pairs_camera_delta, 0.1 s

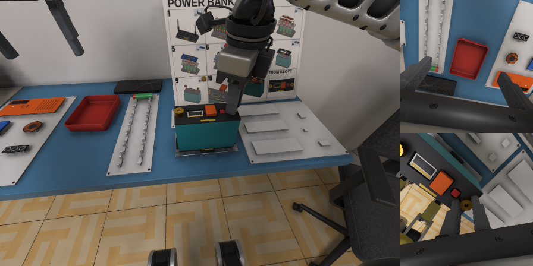R 72 -60 334, 0 67 75, 48 -66 59, 19. L -293 -157 296, 0 67 74, -99 8 -7, 110. Base. Camera 328, 0 -67 -74

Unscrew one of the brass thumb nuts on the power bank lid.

R: position x=+0 y=+0 z=+0 rotation rx=+0.0 ry=-1.7 rz=-2.0 grip=-3 | L: position x=+0 y=+0 z=+0 | base forward=+0 left=+0 turn_left=+0.0
